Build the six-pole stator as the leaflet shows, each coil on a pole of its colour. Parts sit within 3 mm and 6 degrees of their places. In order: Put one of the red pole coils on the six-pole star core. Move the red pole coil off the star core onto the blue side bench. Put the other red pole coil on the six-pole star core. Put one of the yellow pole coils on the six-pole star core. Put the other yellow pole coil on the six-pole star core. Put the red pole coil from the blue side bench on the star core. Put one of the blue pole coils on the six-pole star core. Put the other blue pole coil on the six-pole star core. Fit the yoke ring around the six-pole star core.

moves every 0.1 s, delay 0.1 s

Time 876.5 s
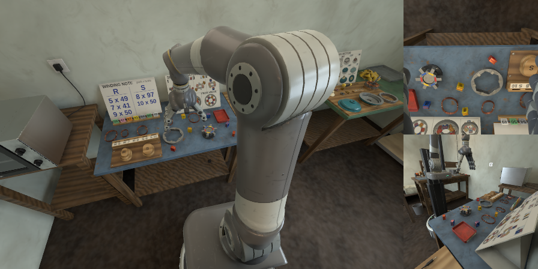C549 R481625381500600500402500480152t500408676i530590678m500590678r470590678e523524297

hold
B505500500
B517500500
B532500500
B544500501
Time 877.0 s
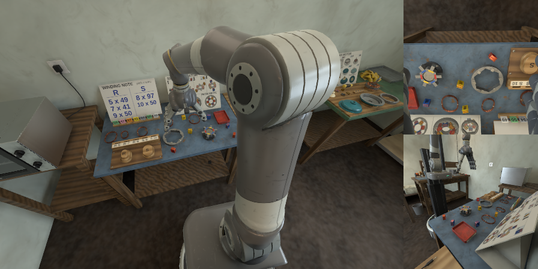C549 R481625382500600501402500480152t500408676i530590678m500590678r470590678e524524296

B551500501
B552500501
B548500500
B537500500
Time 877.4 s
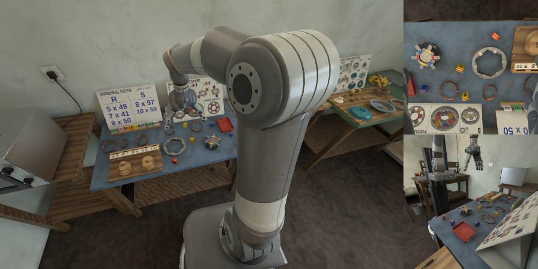C549 R481626381500600500402500480152t500408676i530590678m500590678r470590678e524524297

B523500500
hold
hold
hold
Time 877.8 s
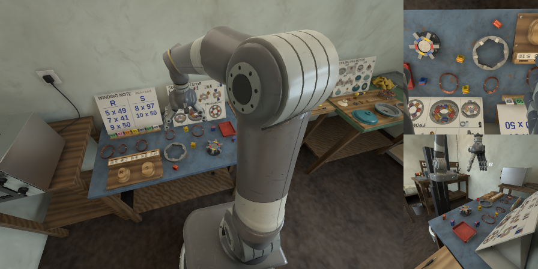C549 R481625381500600500402500480152t500408676i530590678m500590678r470590678e523524297

hold
hold
Ri500504499r500504499
Ri500514494r500514494
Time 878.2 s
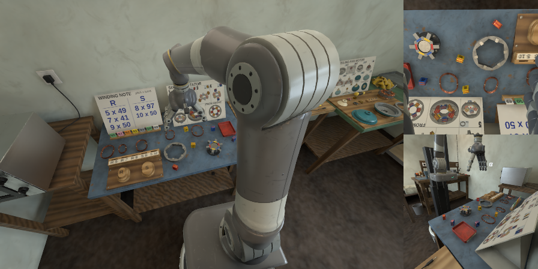C549 R481625381500600500402500480152t500408676i530590678m500590678r470590678e523524297

Ri500522488r500522488
Ri500521488r500521488
Ri500516489r500516489
Ri500513490r500513490
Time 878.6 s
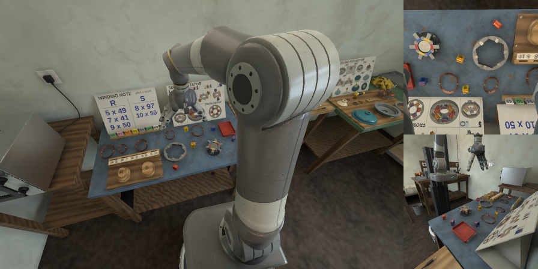C549 R481625381500600500402500480152t500407676i530615665m500590678r470615665e523524297

Ri500510492r500510492
Ri500507494r500507494
Rt500502500m500499500
R499504499500501500500t500504502i500501499m500495502r500501499
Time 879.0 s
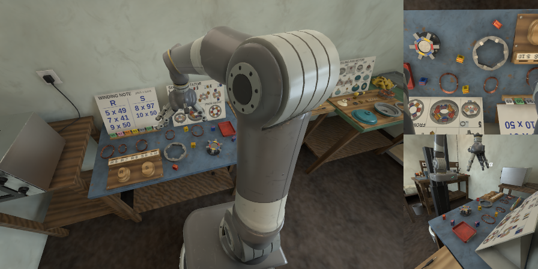C549 R481625381500600500402500480152t500407676i530624658m500590678r470624658e523524297

R497510497500502501500t500501500i500501499m500499500r500501499
R493521495499505502500t500504500m500496500
R489533493498508502500t500507499m500496499
R487542492498510502500t500510499m500490499
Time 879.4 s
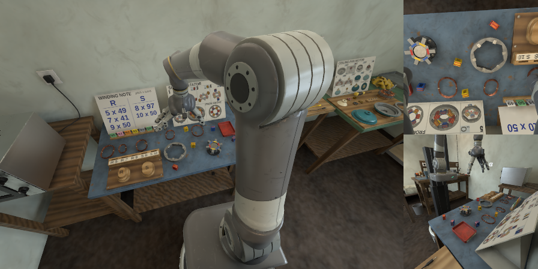C549 R479632380498600499401498486151t500411677i530625657m500586679r470625657e523525299

R486546490499511503500t500510499m500490499
R485548488499512504500t500509499m500489499
R484548488498512504500t500507500m500489500
R484549490498512503500t500506500m500488500
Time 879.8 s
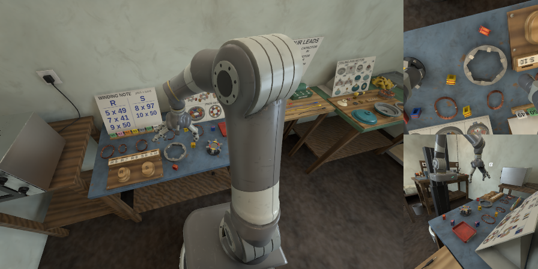C549 R472653375494600497400494504127t500423676i530625657m500573678r470625657e519528306

R485549491498512503500t500506500m500487500
R485549490497512504500t500507500m500488500
R484548489498512504500t500508500m500488500
R484546489498511503500t500508500m500488500
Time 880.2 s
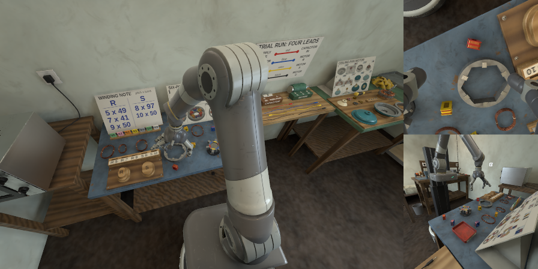C549 R465675371489599494403491523105t500430676i530625657m500558678r470625657e513534318

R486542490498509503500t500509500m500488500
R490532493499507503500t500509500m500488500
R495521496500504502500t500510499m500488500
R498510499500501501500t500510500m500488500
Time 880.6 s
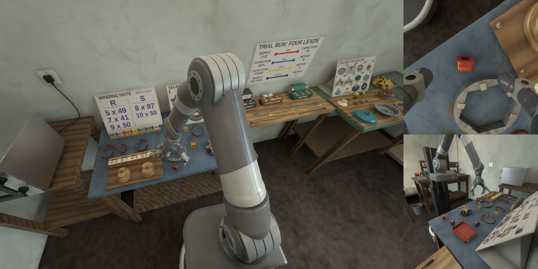C549 R460692367485599492407489536082t500439676i530625657m500544678r470625657e508543327

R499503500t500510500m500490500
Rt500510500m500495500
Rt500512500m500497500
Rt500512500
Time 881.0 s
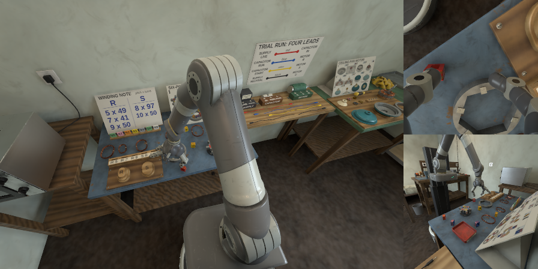C549 R459694367484598492408488536059t500452676i530625657m500534678r470625657e507544329

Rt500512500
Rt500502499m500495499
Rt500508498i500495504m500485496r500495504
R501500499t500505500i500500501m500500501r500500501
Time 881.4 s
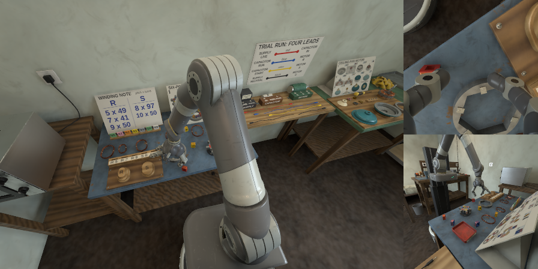C549 R460694367484598492408488536048t500460676i530625657m500531678r470625657e507544329

R504500499501500499500t500509499i500498502m500492498r500498502
R509499498502500497500t500502501i500503498m500508502r500503498
R517498496503499496500
R522498495504498495500
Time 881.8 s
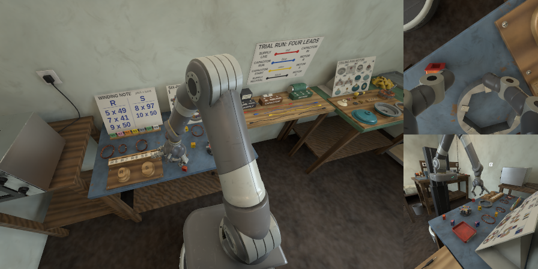C549 R464693366488599495407490535040t500466676i530625657m500529678r470625657e507542327

R524498495505498494500
R522500495505498494500
R514503497503499496500
R508504498501500497500
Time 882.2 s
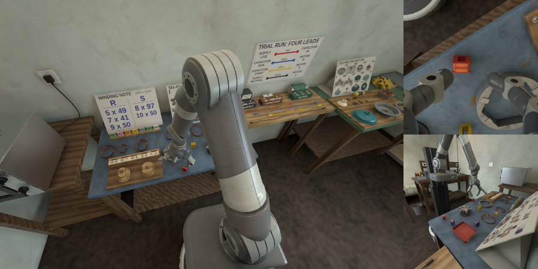C549 R472693364495600501406495532044t500465676i530624658m500532678r470624658e506539322

hold
hold
hold
hold
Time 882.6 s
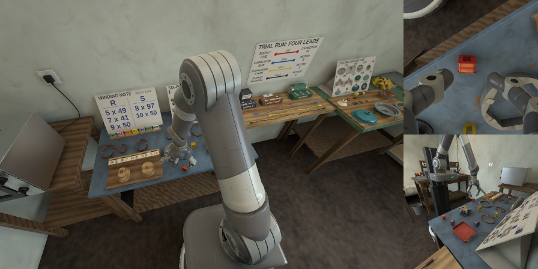C549 R474694364497600501405496532044t500465676i530624658m500532678r470624658e504539322

R502505501
R503511502
R503518502
R502523502
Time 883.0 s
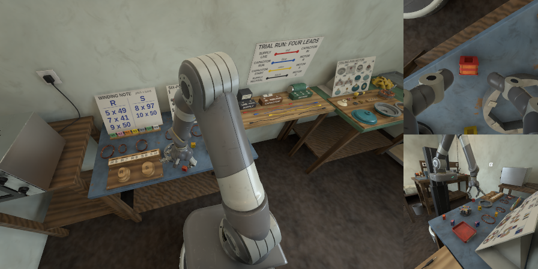C549 R474697364497600501405497532044t500465676i530624658m500532678r470624658e503541323

R501519502t500505499i500499500m500493499r500499500
R500512501t500504500i500501499m500497500r500501499
R500505500t500511500m500489500
R500502499t500507499i500502498m500491498r500502498
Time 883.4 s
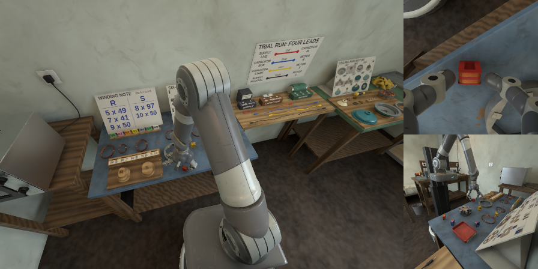C549 R475705365497600501405497533037t500468676i530621660m500528678r470621660e501546329

Rt500502500i500503497m500498500r500503497
Rt500501500m500498500
Rt500510497i500501499m500485495r500501499
Rt500519493i500497502m500471488r500497502
Rt500524491i500494505m500466484r500494505
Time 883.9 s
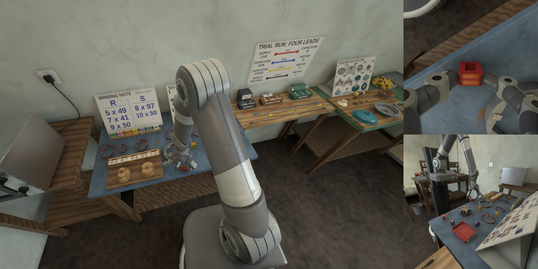C549 R475705365497600501405497532026t500473676i530621660m500523678r470621660e501546329

R500495500t500523491i500493505r500493505
R500489500t500523491i500495504r500495504
R500481500i500495503r500495503
R500476501i500494504r500494504
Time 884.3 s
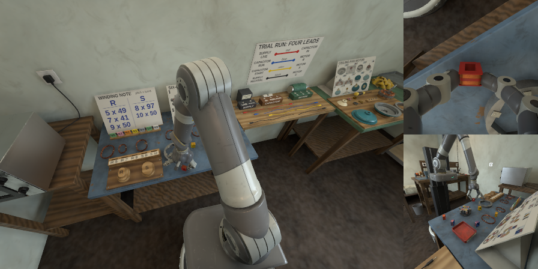C549 R475702364497600501405497533023t500475675i530612668m500522677r470612668e502543326

R501480501
R501487500i500494503r500494503
R500494500
hold
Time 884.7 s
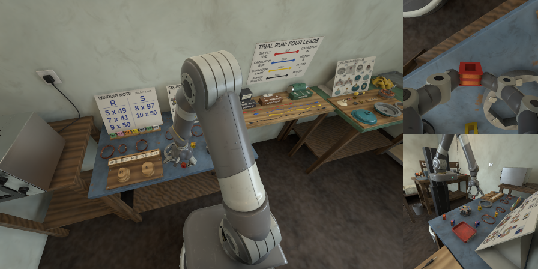C549 R475694365497600502406496532023t500475675i530606671m500522677r470606671e505540322

Ri500495503r500495503
Ri500494503r500494503
hold
R503500504500503500500
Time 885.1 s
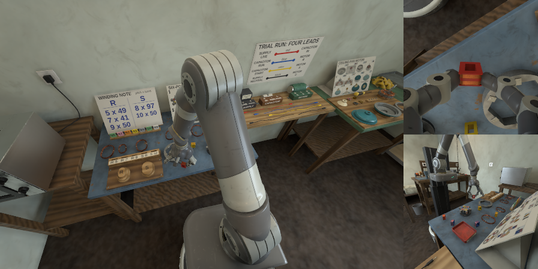C549 R475694365497600501405496533023t500475675i530600674m500522677r470600674e505540322

R508500509500508500500i500497501r500497501
R514500518500516500500
R519500525500523500500
R525501531500529500500
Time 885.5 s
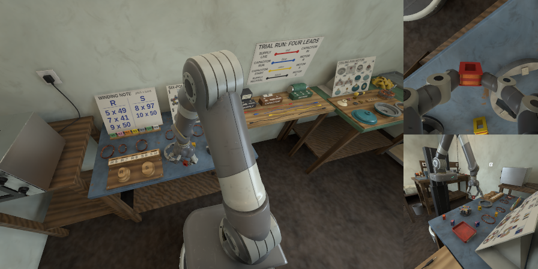C549 R478694369497600502411497545023t500475675i530595676m500522677r470595676e506540323

R529502535500532500500e501508512
R531502537500533500500e500510513
R530502537500533500500e501512515
R528505533500529500500e501513516
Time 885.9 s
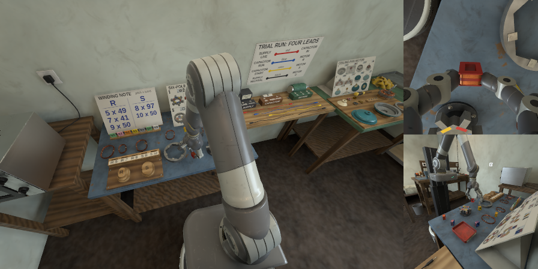C549 R493695386498600502447497585023t500475675i530595676m500522677r470595676e507545331

R525509527500522500500
R517511517500514500500
R509510508501506500500
R504506502
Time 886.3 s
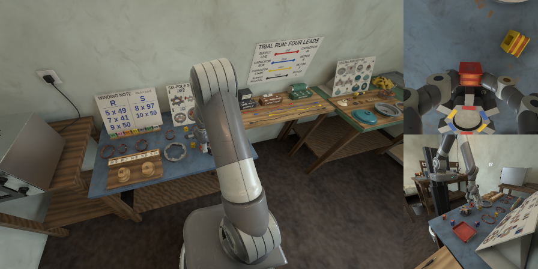C549 R501699395499600502474498597023t500475675i530595676m500522677r470595676e507550336

hold
hold
hold
hold
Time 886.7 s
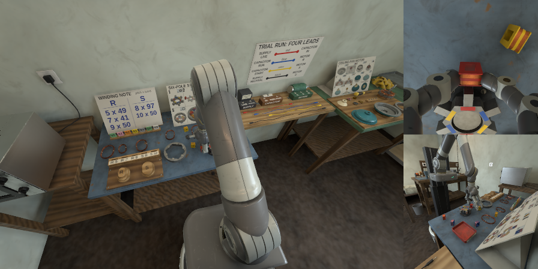C549 R503700396499600503475497597023t500475675i530595676m500522677r470595676e507551337

R504499500
R507499501500501501500
R509499502
R508500502500500500500
R506500501
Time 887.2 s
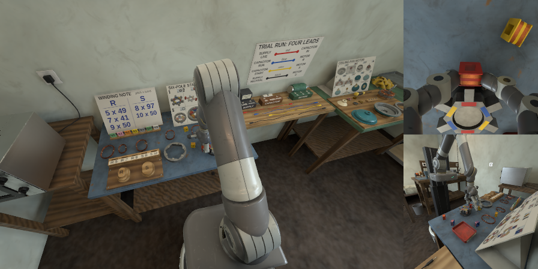C549 R505700397498600503476497597023t500475675i530595676m500522677r470595676e509550337

R505500501
R506500501
R506500501
hold
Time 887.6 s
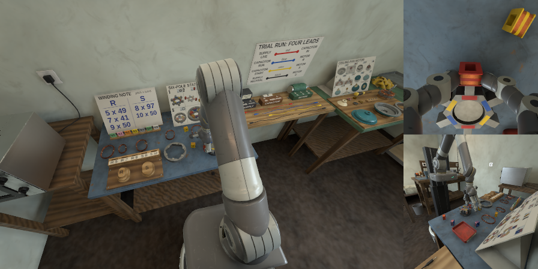C549 R508700397498600503476497597023t500475675i530595676m500522677r470595676e511550338

R501500501
hold
hold
R504500501
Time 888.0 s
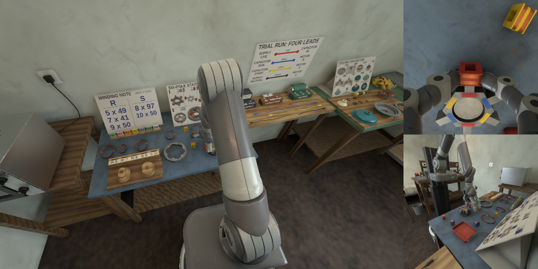C549 R509700398498600503476497597023t500475675i530595676m500522677r470595676e511550338

R507500501
R508500501
R507500501
R505500501
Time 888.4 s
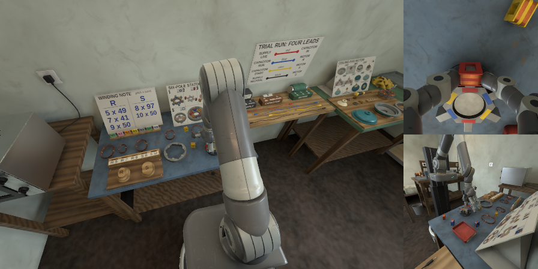C549 R511700398498600503476497597023t500475675i530595676m500522677r470595676e513550338

R504500501t500517494m500474490
R504499501t500506498m500491497
R503499501t500499500m500501500
R503499501t500498500m500502500
Rt500497500m500503500
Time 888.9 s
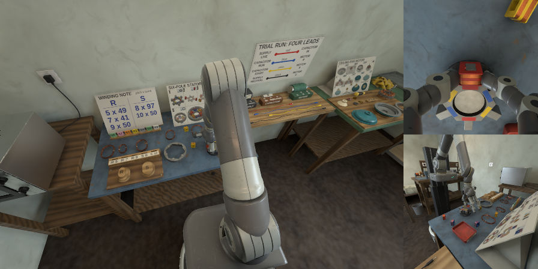C549 R512700398498600503476497597026t500474675i530595676m500523678r470595676e514550339

hold
hold
R495500499
R488501498499499499500t500503500i500530481m500495499r500530481
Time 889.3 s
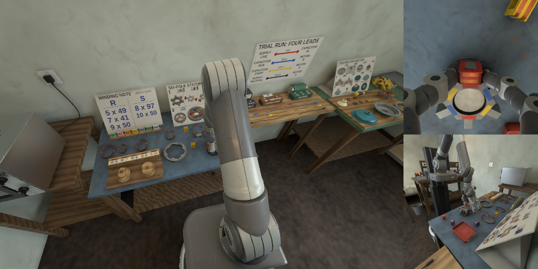C549 R512700398498600503476497597033t500470676i530595676m500527678r470595676e513550338

R483502497498499498500t500509498i500524486m500486496r500524486
R483503497498499498500t500511497i500510494m500484495r500510494
R491504499t500516495i500498502m500478492r500498502
R499505500t500520492i500495503m500473488r500495503
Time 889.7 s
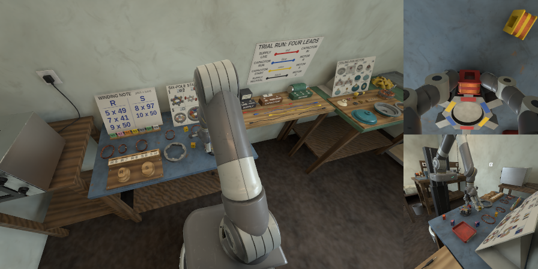C549 R506700397500600501474499597025t500473675i530617664m500522677r470617664e509552338

R504504501t500521492i500499500m500471487r500499500
R507502502t500521491i500499500m500470486r500499500
R504500500t500521492i500501499r500501499
R500499499m500471487
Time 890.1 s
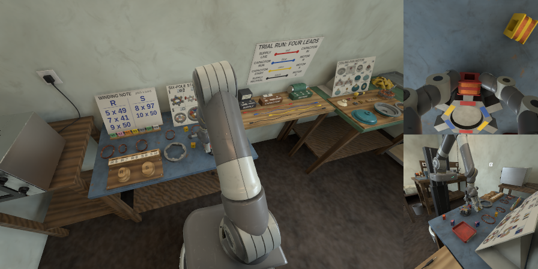C549 R506701398500600501474500597023t500475675i530605672m500520676r470605672e509552339

R499499499
hold
hold
hold
